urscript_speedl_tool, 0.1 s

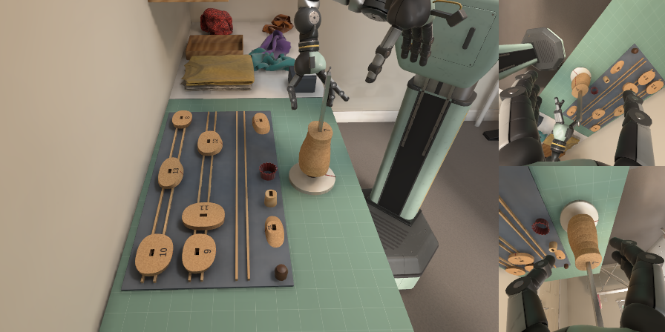R 187 541 887, 9 89 -45, 100 -10 2, 90, tips 0 -52 145, 23 50 147, 0 55 147, -23 98 134. L 305 317 671, 0 100 1, -79 0 -61, 126, tips 0 76 145, 23 -74 147, 0 -74 147, -23 -74 147. Base. Camera 1575, 0 67 74, 100 0 0

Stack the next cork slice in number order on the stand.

speedl(in_tool([0.107, -0.139, -0.015, 0.03, -0.05, 0.16]), a=5) # right
rq_move(66) # right
set_thumb([0.000, 0.000, 0.000]) # right
set_index([0.000, 0.000, 0.000]) # right
set_middle([0.000, 0.000, 0.000]) # right
set_ring([0.000, 0.010, -0.013]) # right
speedl(in_tool([0.000, 0.000, 0.000, 0.00, 0.00, 0.00]), a=5) # left
rq_move(0) # left
set_thumb([0.000, 0.000, 0.000]) # left
set_index([0.000, 0.000, 0.000]) # left
set_middle([0.000, 0.000, 0.000]) # left
set_ring([0.000, 0.000, 0.000]) # left
set_base([0.000, 0.000, 0.00])
